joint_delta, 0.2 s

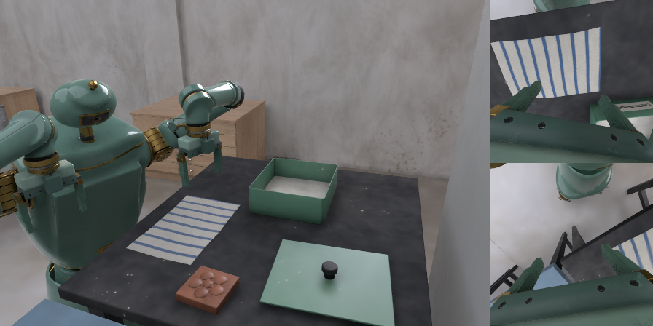R joints 134 47 -64 133 -101 136 -135, 371 -180 126, 0 0 -100, 0 100 0, 110. L joints 157 44 -102 114 164 -116 107, 476 179 133, 0 0 -100, 0 100 0, 110. Torso joints 85. Base. Camera 1198 -416 546, -63 68 -38, 74 67 -3

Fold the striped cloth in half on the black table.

R499499499500499499500500 L500501500501500500500500 B500500543
